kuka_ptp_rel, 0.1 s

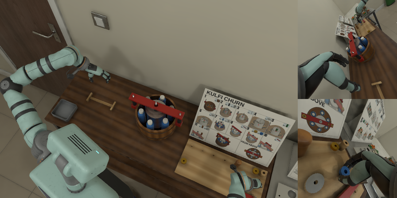R joints 46 77 -49 83 67 -73 98, 551 -532 29, 0 0 -100, 66 -75 0, 25, tips 12 21 104, 18 58 105, 4 58 105. L joints 75 98 -49 107 144 -77 -3, 466 306 292, 1 -1 -100, -59 81 -1, 62, tips 12 -2 105, 18 -77 105, 4 -77 106. Torso joints 215. Base. Camera 64 -359 1352, 38 33 -86, 61 -79 -4

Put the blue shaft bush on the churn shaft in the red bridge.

R: PTP_REL {A1 0.17, A2 1.15, A3 0.42, A4 1.21, A5 1.14, A6 -0.62, A7 -0.42}
R: GRIP(9.3)
R: SET_index({index_x 0.2, index_y -1.5, index_z 0.1})
L: GRIP(62.5)
